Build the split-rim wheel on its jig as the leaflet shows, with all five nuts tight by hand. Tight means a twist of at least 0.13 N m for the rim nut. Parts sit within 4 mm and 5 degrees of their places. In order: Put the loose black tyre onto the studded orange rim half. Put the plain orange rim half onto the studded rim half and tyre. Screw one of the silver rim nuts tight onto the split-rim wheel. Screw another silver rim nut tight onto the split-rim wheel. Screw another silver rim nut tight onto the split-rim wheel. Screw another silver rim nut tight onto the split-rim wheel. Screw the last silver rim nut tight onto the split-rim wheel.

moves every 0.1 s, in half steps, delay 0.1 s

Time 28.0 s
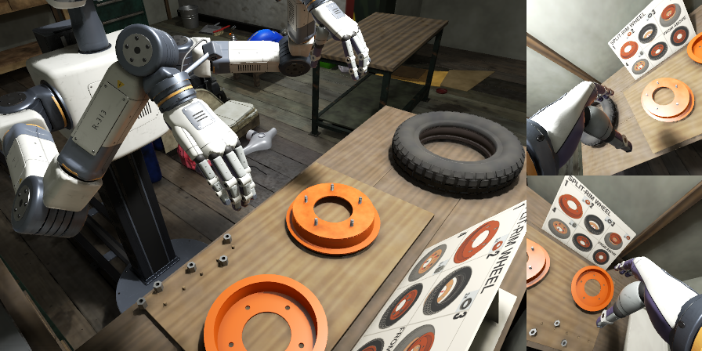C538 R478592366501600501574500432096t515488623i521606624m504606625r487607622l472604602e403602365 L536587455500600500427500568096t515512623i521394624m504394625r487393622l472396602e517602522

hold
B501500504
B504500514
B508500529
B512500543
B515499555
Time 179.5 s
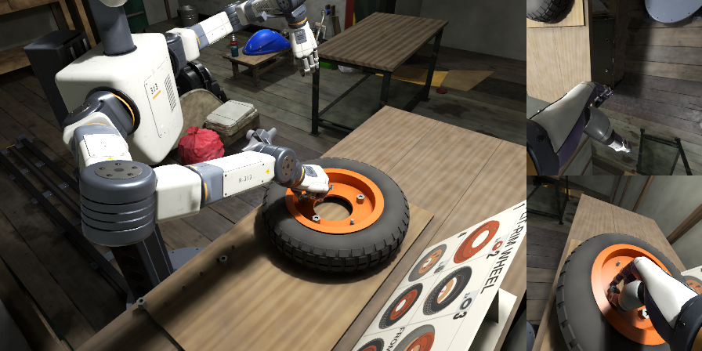C538 R517653423491596526592498539002t512536623i516560626m507545564r490541557l478542551e446581343 L525618560514568572483430570096t515512623i521395624m504394625r487393621l472396603e467593600

hold
hold
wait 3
Rt511539478i509459475r500501500
R500500498500490500500t506522492i504477491
R502500500500476500500t499500500i501500500r500499500
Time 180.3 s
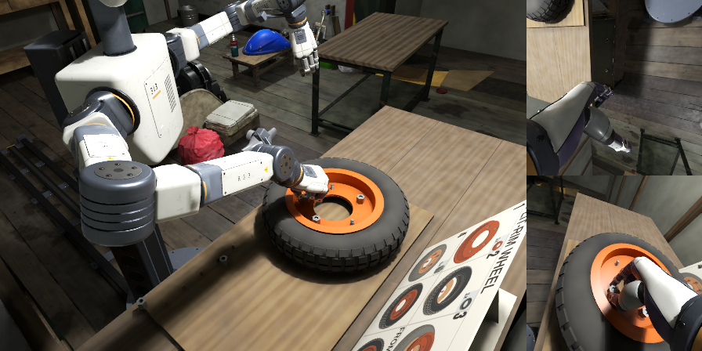C538 R517653423492596526593498537002t514535624i516560626m507545563r490543556l478542551e446581343 L525618560514568572483430570096t515512623i521395624m504394625r487393621l472396603e467593600

R502498502500464500500t499498500i499502500r500499500
R500498504500458500500t500496500i496504500
R502500502500458500500t501495500i498505500m500499503r500499502l500499501
R502502502502458500500t502495500i497504499m500499506r500499506l501498505
R502502500502458500500t502497500i498500499m500500506r500499505l501499504
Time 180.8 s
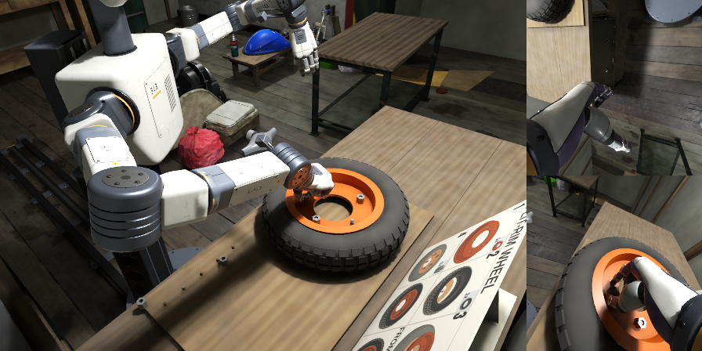C538 R517653424484596522575498566011t513529624i516566626m507544566r490541558l478540552e448586344 L525618560514568572483430570096t515512623i521395624m504394625r487393621l472396603e467593600

R500500500500458500500t501500500m499500506l501498504
R500500502500458498500m499500502r500500502l501499504e524514513
R500500502500458500500m500500502r500500502l500499504
R502500502500458500500m500500502r500500502
R502500502500458500500r500500502
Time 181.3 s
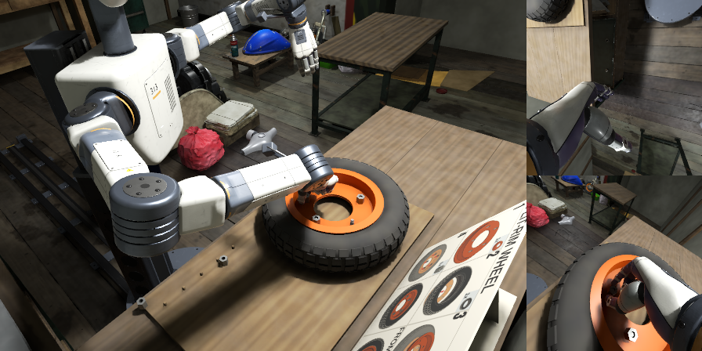C538 R517653424477596515547497588010t515529624i515565625m506543571r490540563l478539559e454591347 L525618560514568572483430570096t515512623i521395624m504394625r487393621l472396603e467593600

R510502499500466500500m500500502r500500502
R525502491m500500502r500500502
R530500497
R525500509
R495500523
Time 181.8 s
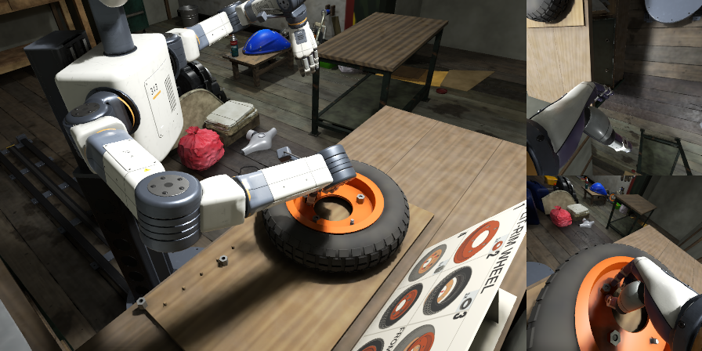C538 R521653423475596511533497594010t515529624i515565625m506543574r490540566l478539559e459594351 L525618560514568572483430570096t515512623i521395624m504394625r487393621l472396603e467593600

R459500527e489488491
R441500511t501500500
R448500484t506503500
R488500463t506506500
R536500460t501502500
